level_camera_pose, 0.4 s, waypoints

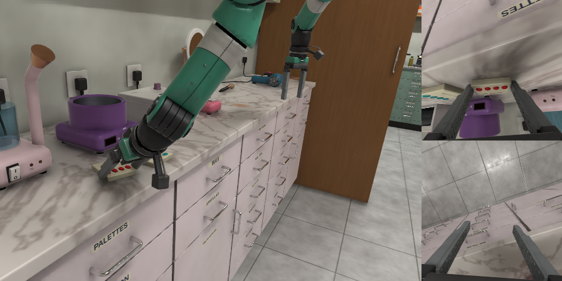R 312 216 1156, 0 100 0, -79 0 -61, 80. L -180 305 634, -51 67 54, -73 0 -68, 69. Base. Camera 323, 2 33 94, 100 -6 0
R578554539500600500421500439080 L455576408449567554427500432069 B500500500

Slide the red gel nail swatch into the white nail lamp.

L456572408449567554427500432060
